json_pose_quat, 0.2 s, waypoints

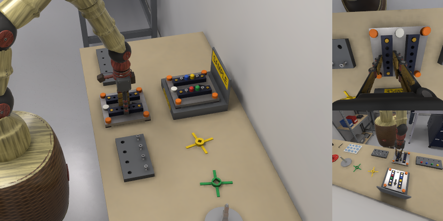R 453 264 48, 1 1 -100, -1 100 1, 32. Base. Camera 308 -1055 1298, 17 70 -69, 97 -23 0
{"arm": {"position": [0.453, 0.264, 0.048], "rotation": [0.004, -0.003, 1.000, 0.003], "gripper": 0.032}, "base": [0.000, 0.000, 0.000]}

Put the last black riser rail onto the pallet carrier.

{"arm": {"position": [0.452, 0.263, 0.045], "gripper": 0.000}}
